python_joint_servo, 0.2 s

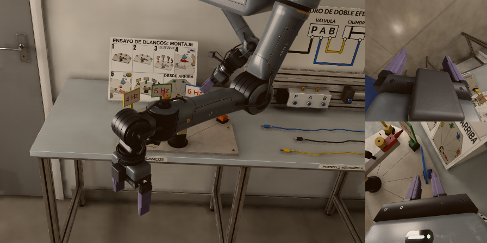R joints -59 15 -56 67 80 -11 -97, -216 -282 141, 34 -52 -79, -84 -54 0, 28. L joints 15 -2 -8 80 3 -95 5, 518 184 242, 0 0 -100, 0 -100 0, 94. Torso joints 787. Base. Camera 949 779 925, -60 -61 -53, -74 67 7
right.servo_j([-1.024, 0.254, -0.978, 1.166, 1.390, -0.196, -1.696])
right.gripper.move(0.028)
left.servo_j([0.267, -0.034, -0.136, 1.388, 0.044, -1.657, 0.096])
left.gripper.move(0.094)
torso.move(0.787)
base.move(0.000, 0.000, 0.000)

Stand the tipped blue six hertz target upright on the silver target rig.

right.servo_j([-1.116, 0.389, -1.017, 1.432, 1.389, -0.252, -1.782])
